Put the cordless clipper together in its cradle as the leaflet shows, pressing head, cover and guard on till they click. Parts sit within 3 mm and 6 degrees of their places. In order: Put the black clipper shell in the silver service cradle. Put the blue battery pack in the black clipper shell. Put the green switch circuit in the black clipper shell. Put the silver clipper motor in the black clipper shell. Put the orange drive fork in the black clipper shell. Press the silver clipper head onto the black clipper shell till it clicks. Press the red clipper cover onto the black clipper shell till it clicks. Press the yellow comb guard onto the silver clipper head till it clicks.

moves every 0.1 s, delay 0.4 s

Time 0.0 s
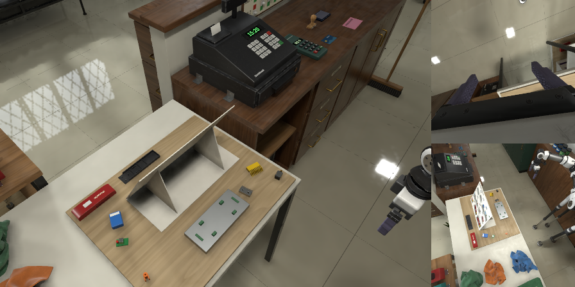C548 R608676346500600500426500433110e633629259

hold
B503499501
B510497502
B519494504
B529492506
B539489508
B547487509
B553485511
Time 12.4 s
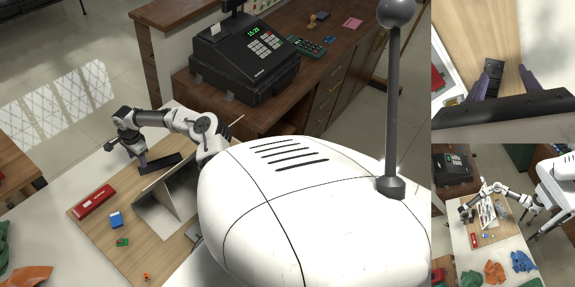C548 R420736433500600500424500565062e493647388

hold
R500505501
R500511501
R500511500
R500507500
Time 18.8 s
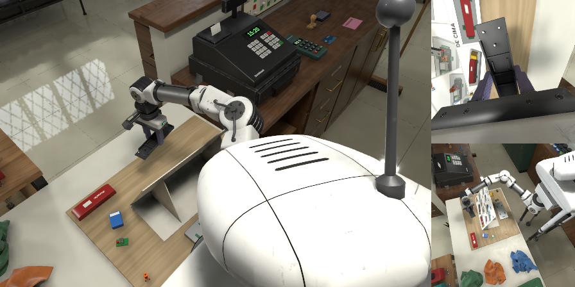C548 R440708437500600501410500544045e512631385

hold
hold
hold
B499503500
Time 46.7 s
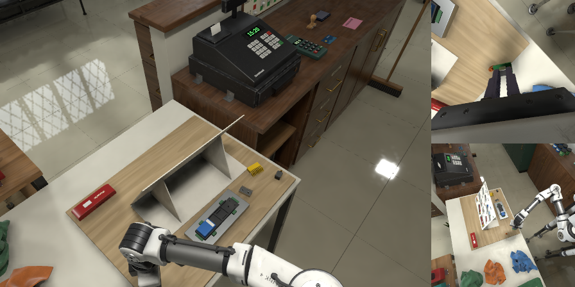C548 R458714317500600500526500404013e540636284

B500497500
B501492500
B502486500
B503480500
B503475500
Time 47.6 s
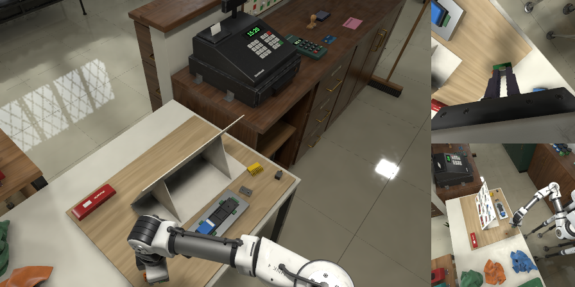C548 R461714322500600500527500404013e543636288

B505459499
B505458499
B505458500
B505459500
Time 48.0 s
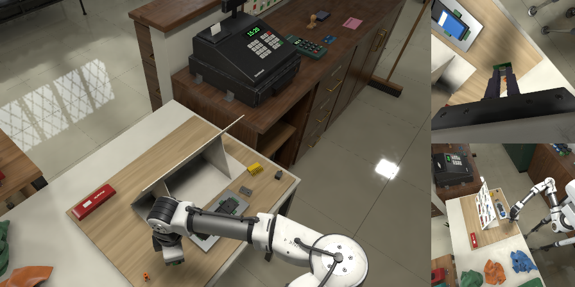C548 R470714335500600500526500404013e551636300

B505460500
B504461499
B504464499
R500500500 B504468500
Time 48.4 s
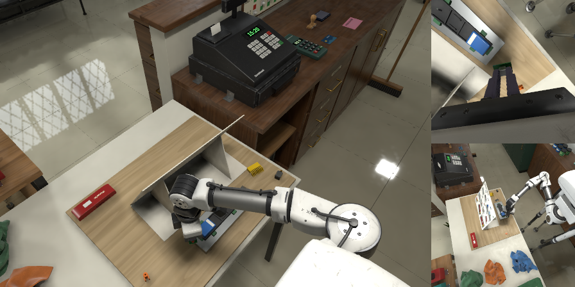C548 R480714350500600500526500404013e561636315

B503472500
B502476500
B502481500
B502487500
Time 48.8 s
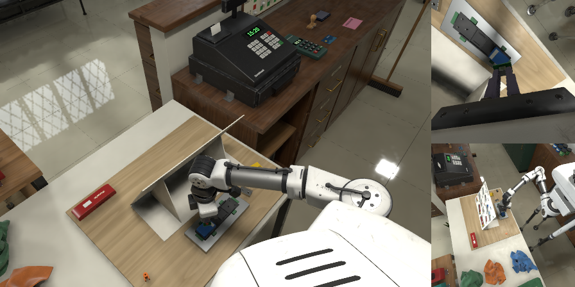C548 R491714366500600499526500403013e572636332

B501493500
hold
hold
hold
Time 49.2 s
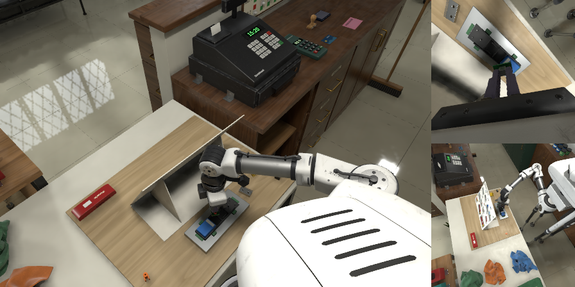C548 R495714372500600499526500403013e576636338

hold
hold
R500509501500490500500
R500520502500478500500
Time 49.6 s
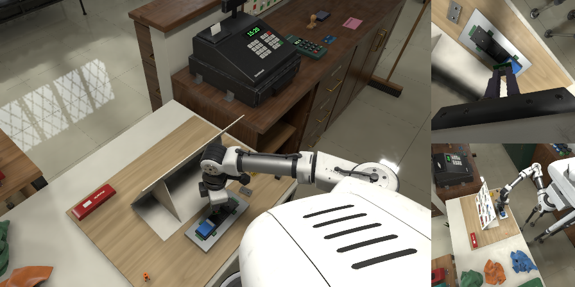C548 R496714373500600500526500403013e577636340

R501528502500471500500e500517506
R502530502500470500500e499517506
R501529502500473500500e499517506
R500526502501478500500e497515506
R499519502501487500500
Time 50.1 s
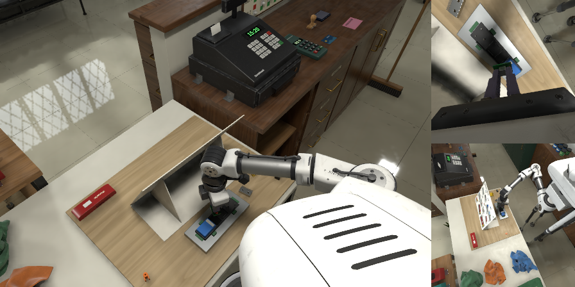C548 R496720374500600499546499411013e577641342

R500512501
R500505500
hold
hold
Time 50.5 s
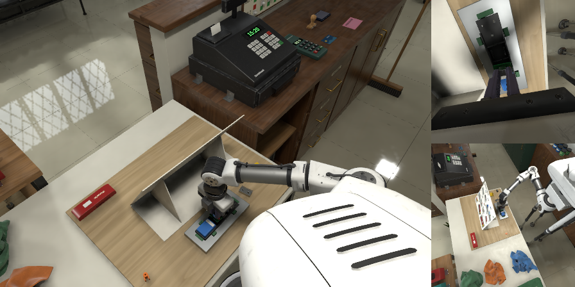C548 R496732374500600500575500434013e577647344

hold
hold
R500500499
hold
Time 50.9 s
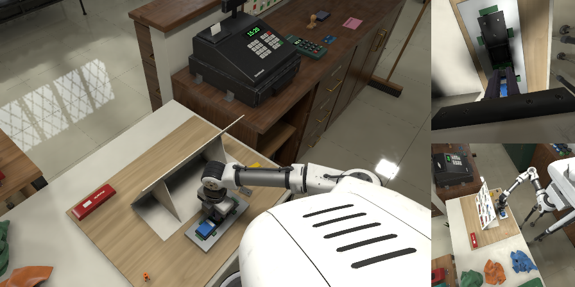C548 R496734374500600500576500435013e576648344

hold
hold
R499502499
R499504498
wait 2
R500500500
hold
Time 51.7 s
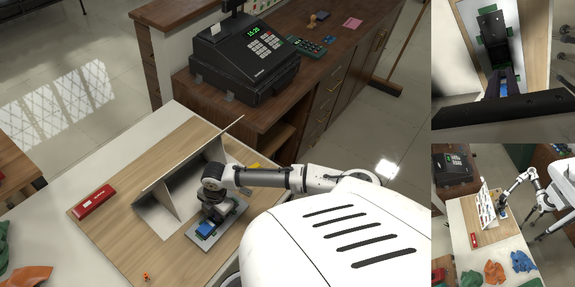C548 R496735374500600500576500435013e576648344

hold
hold
R500500501
R500503500
R500505499
R500504499
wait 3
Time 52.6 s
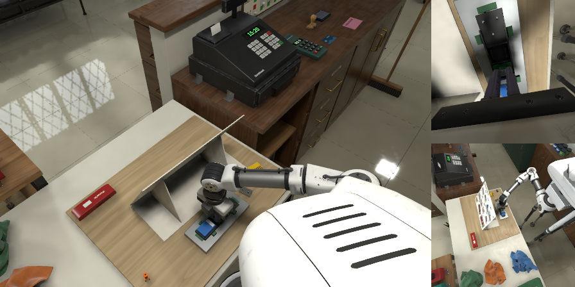C548 R496736374500600500576500435013e576649345

R500500499499500500515
R500500499499500500507
hold
R500500500
hold
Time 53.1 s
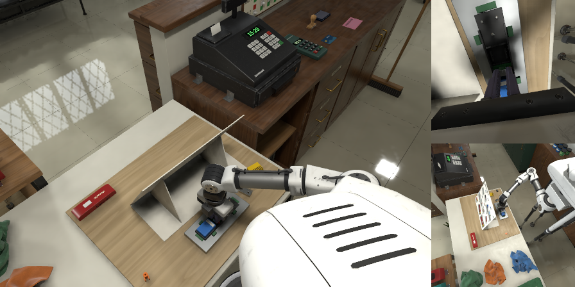C548 R496737374500600500576500435013e576650345

hold
hold
hold
R503492501
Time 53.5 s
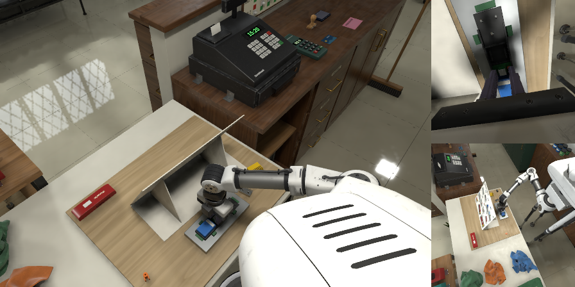C548 R496737374500600499576499435020e576650345

R507485503
R518485512500499500500
R529490523500498500520e512492485
R537495532500497500500e511496486
R542498537500496500500e511501487
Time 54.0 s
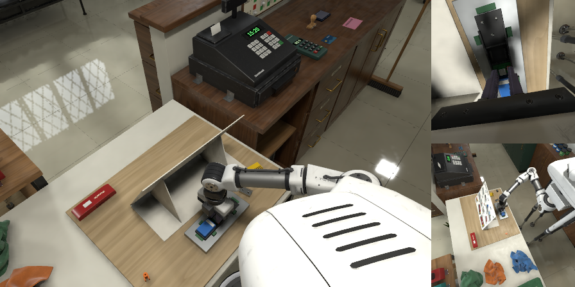C548 R497733374500600500576500435020e577648343

R546500538500496500500e510503488
R548501537501496500500e508504490
R547503536501496500500e506506493
R547504536500496500500e503509498
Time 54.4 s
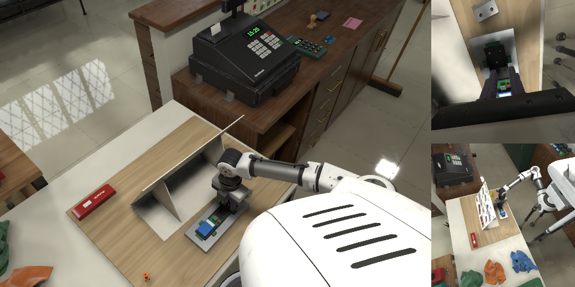C548 R509731385500600499578499438031e581646339

R548504536500496500500e501511501
R548505536501496500500e498510505
R542508533501497499500e496511507
R536509530501497499500e493511511
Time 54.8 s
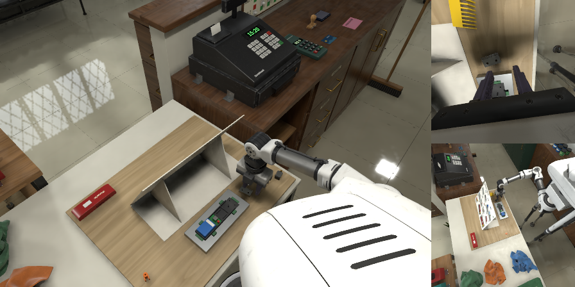C548 R532732404500600499582500443040e585650335

R528509525500497499500
R519507520
R510506511501499500500
R504507504
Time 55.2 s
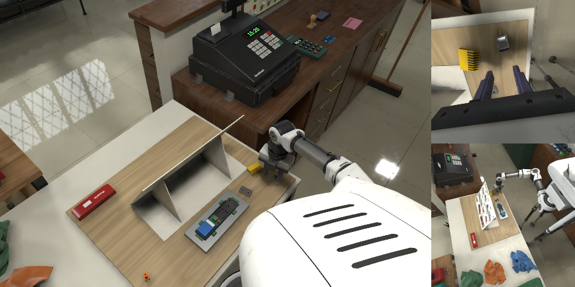C548 R550734418500600499585500448040e584654337

hold
R500502500
hold
R500500500
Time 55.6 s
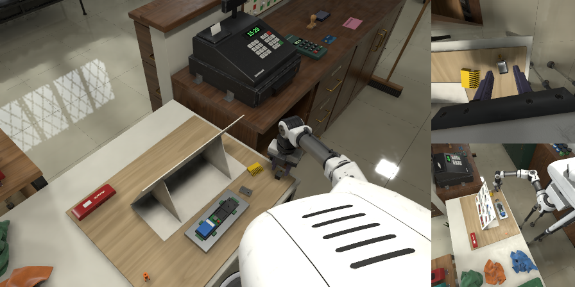C548 R556738424499600500586500449040e582658340

hold
R499503501
R498507501
R499510500
R500510499
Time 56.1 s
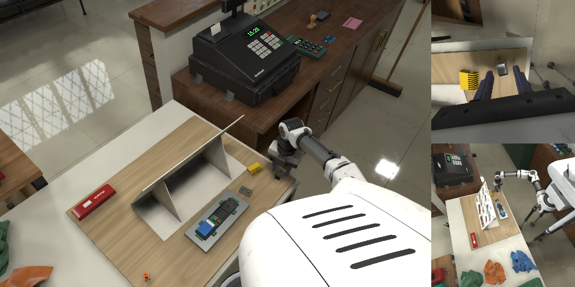C548 R556738424500600500586500449040e582658340

R500509499
R500506500
R500503500
R500501500
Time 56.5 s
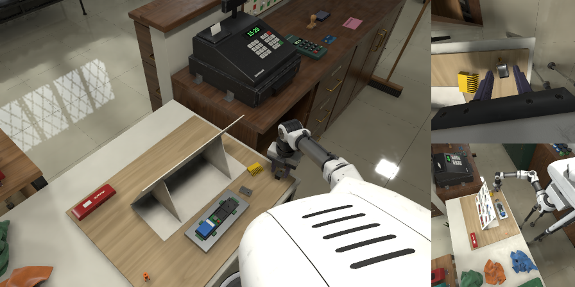C548 R555741424500600500586500449040e581660340

R500500500500499500460
hold
R500500500
hold
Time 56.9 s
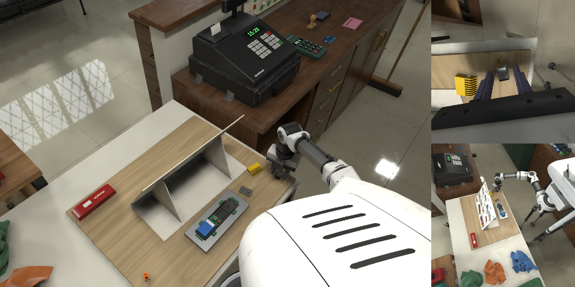C548 R555743424500600500586500449040e581661340

hold
hold
hold
hold
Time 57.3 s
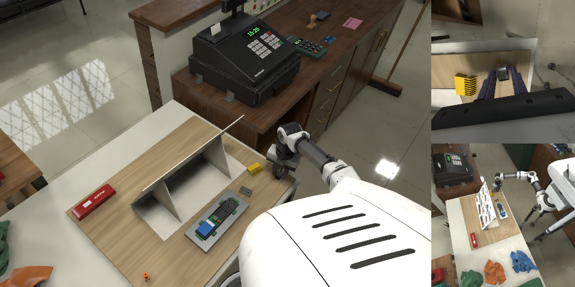C548 R555743424500600500587500450023e581662340

R500493500e500493501
R500486500e500488500
R500477500
R501473499
R501475500
R499483500
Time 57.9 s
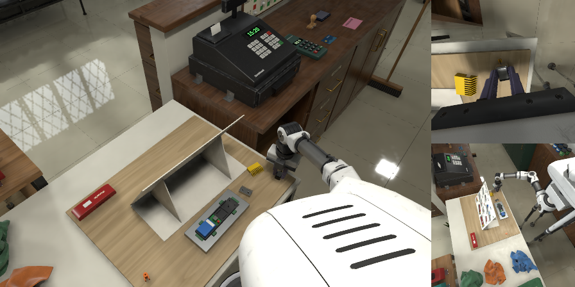C548 R555742424500600500587500450023e581660340

R498491501
hold
hold
hold
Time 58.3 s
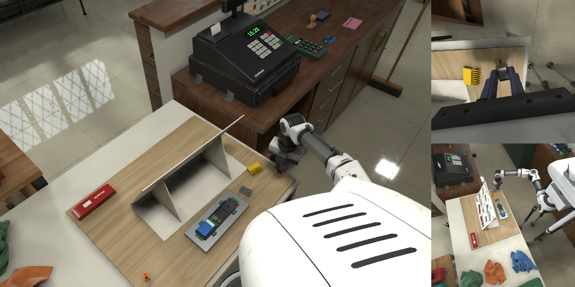C548 R556731424500600500587500450023e582654339

R492498494500501500500
R483495487e503492496
R474494481500502499500e504488493
R467494476500503500500e504489493
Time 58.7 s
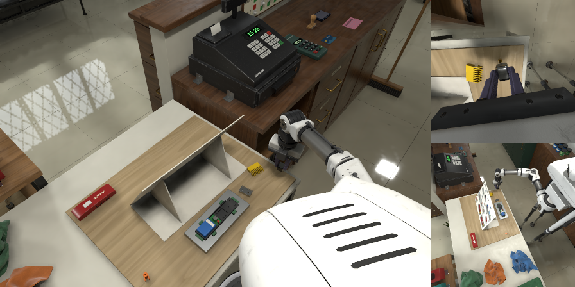C548 R555730424500600500587500450023e582654339

R459494468500504500500e504489493
R454495461499505500500e504488492
R451496459499505501500e501489496
R449499459499505501500e498493501
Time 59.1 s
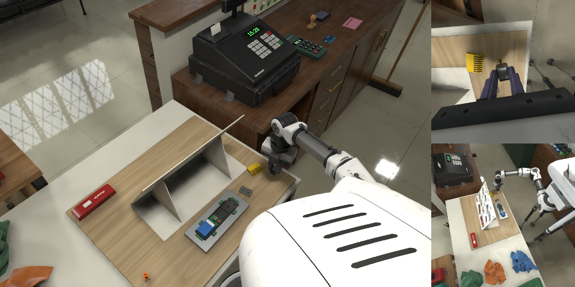C548 R545728416500600500585500447023e584650337

R448501460500505500500e495492505
R449503461500505500500e491494510
R455506465499505501500e489500513
R462510471499504501500e489504514
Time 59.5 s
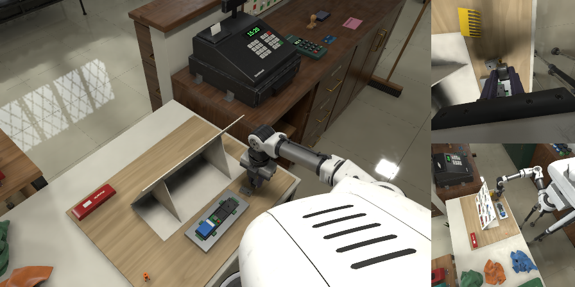C548 R524726398500600500581500441023e584645335

R473514480
R483516488500501500500
R492513495
R497509499
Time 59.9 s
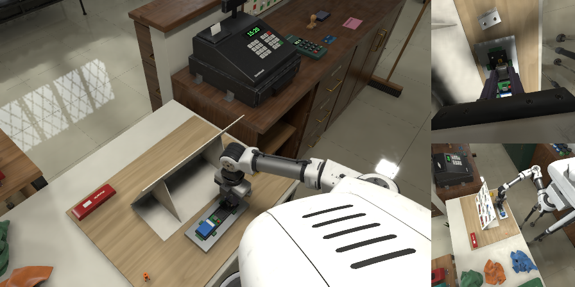C548 R507728384500600500577500436023e581644338

R500505501
hold
hold
hold
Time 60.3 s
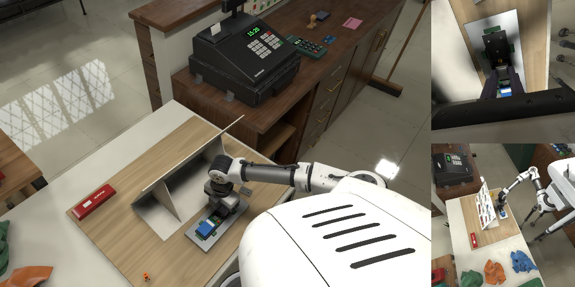C548 R501734380500600500576500435023e578647342

R500502501
R500504502
hold
hold
hold
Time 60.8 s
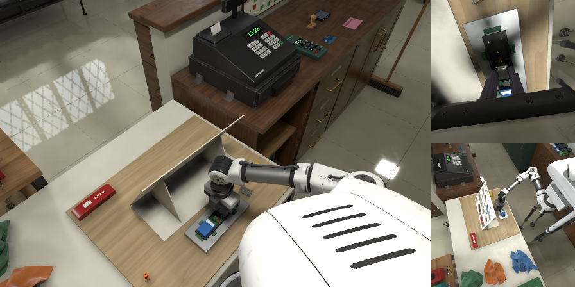C548 R501735380500600500576500435023e578648343

R500503499
R499507498
hold
hold
R500502499500500500515
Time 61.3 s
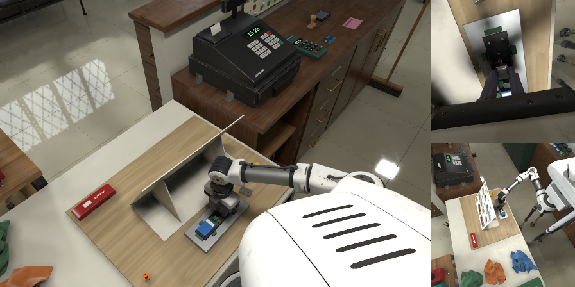C548 R501736380500600500576500435023e578649343

R500502499500500500509
hold
hold
hold
hold
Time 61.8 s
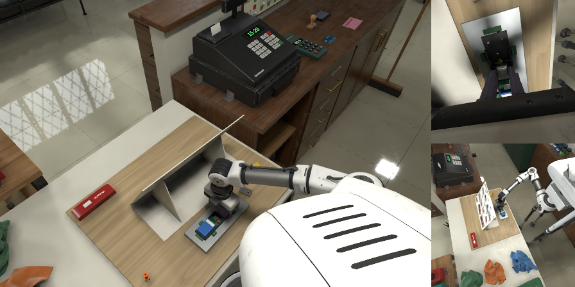C548 R501738380500600500576500435023e578650343

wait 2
R499491500
R497483498
R487482489500499500500e495487503
R475485478500496500500e489489509
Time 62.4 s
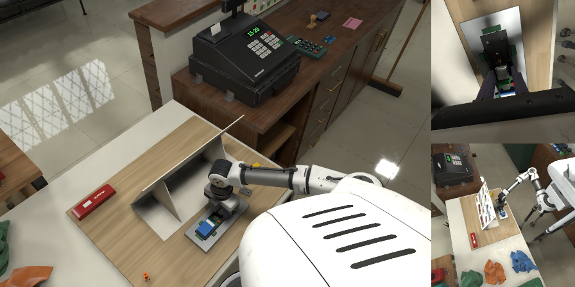C548 R501738380500600500576500435032e578650343

R465487469500486500500e484491514
R459489464499476500500e477495520
R456493461499471500500e473498524
R455498458500469500500e466501527
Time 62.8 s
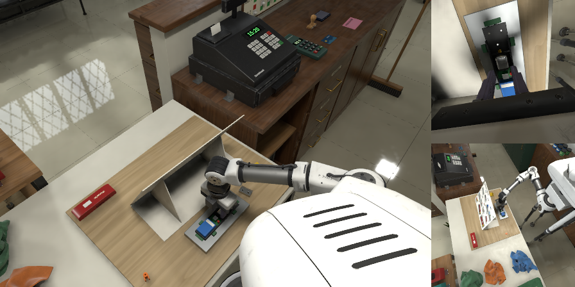C548 R497732376500600500577500436032e577647343

R455503458500469500500e460505529
R456507459500470500500e454509530
R455510458499470501500e447510528
R455511458499470501500
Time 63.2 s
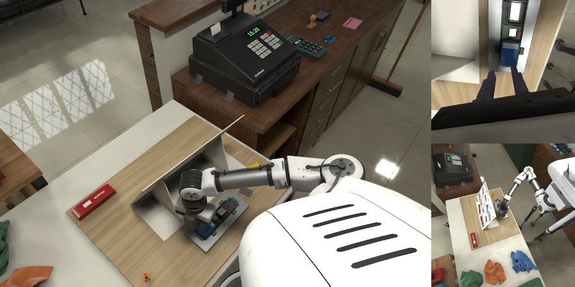C548 R479728360500600500594500467032e568644351

R460511465500473500500
R465511473500477500500
R472511480500481501500
R479510485500486501500
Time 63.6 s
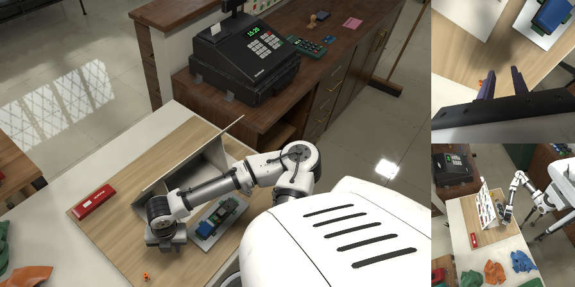C548 R460731341500600500599500513032e547647363

R488508492500492500500
R495507497
R499504499
hold
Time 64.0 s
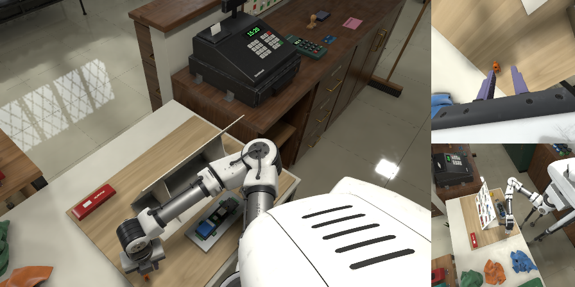C548 R447736330500600500590500544032e525652370

R500500500
hold
R500501500
R499505501e500500501
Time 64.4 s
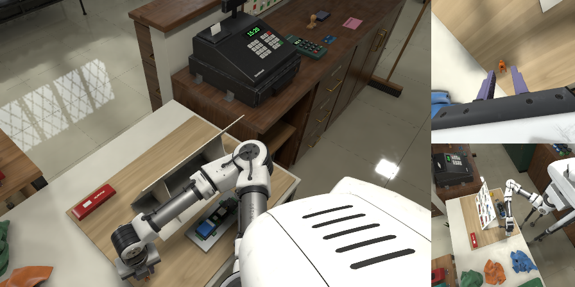C548 R444738328500600500588499548032e520654371

R499509502e499502501
R499509502e499502501
R500507500
R500506500
R500505500
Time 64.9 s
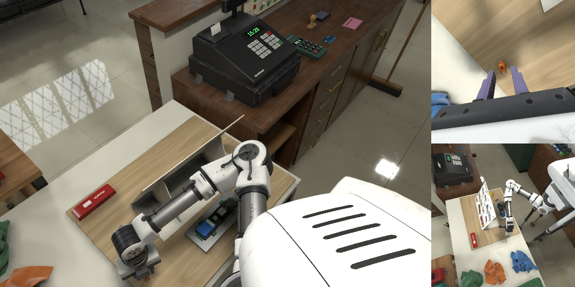C548 R444740329500600500588500548032e520655371

R500503500
hold
hold
R500500500500500500468
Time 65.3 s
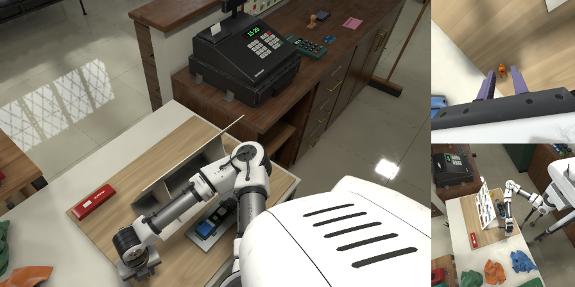C548 R444743329500600500588500548032e519656371

hold
hold
hold
hold
hold
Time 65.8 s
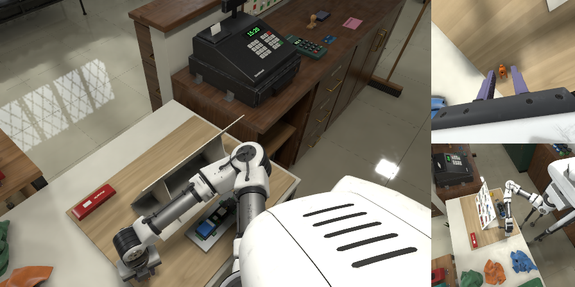C548 R444744329500600500588500548023e519657371

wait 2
R500494500
R500486500
R499477500
R499472500
R499475500
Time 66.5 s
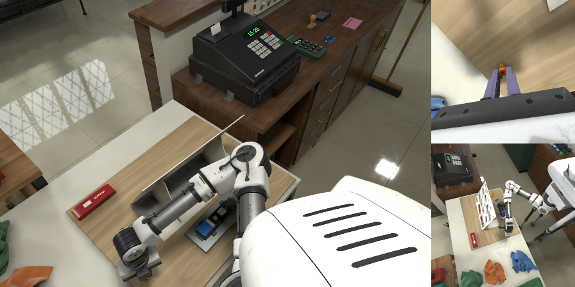C548 R444744329500600500588500548014e519657371

R500482500
R500491500
hold
hold
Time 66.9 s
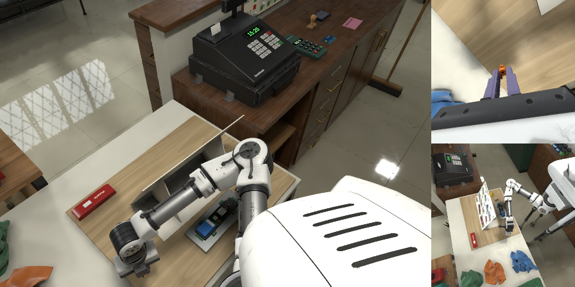C548 R444733329500600500588500548014e521651370

hold
hold
R507498506500505500500
R516496514500510500500e525493496
R525494522500516500500e537490492
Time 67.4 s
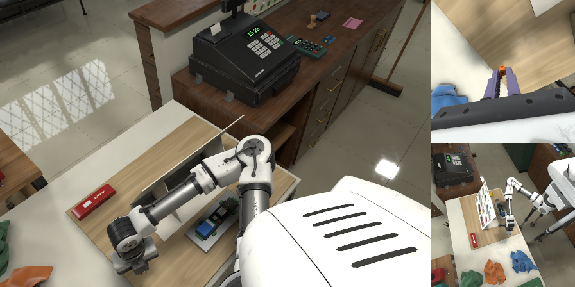C548 R444730329500600500588500548014e521649370

R532493528500521500500e548492488
R538493533500526500500e556493483
R544494537500529500500e557493477
R548495539500531500500e557492471
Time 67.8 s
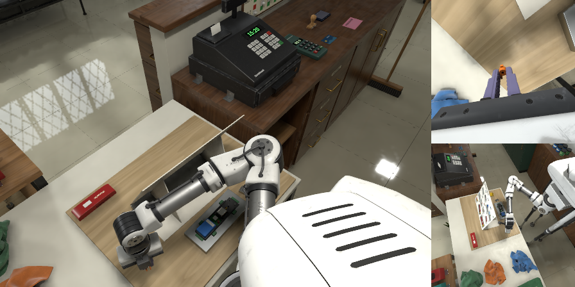C548 R448729333500600500592500539014e526648369

R549495540500532500500e552492468
R550496541500532499500e546495468
R551498542500531499500e541496468
R550501542500531500500e532499471
